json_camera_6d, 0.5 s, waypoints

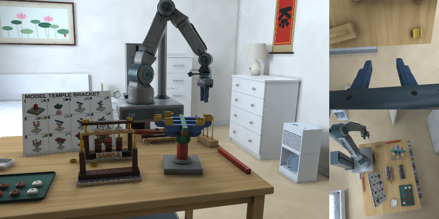R 224 -57 1535, -1 98 19, -26 -19 95, 45. Base. Camera 1217, 1 -98 -20
{"arm": {"position": [0.224, -0.057, 1.535], "rotation": [-0.966, 0.040, -0.254, -0.257, -0.191, 0.947], "gripper": 0.045}, "base": [0.000, 0.000, 0.000]}

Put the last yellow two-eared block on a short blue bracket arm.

{"arm": {"position": [0.210, -0.052, 1.580], "rotation": [-0.959, 0.047, -0.281, -0.284, -0.195, 0.939], "gripper": 0.049}, "base": [0.000, 0.000, 0.000]}
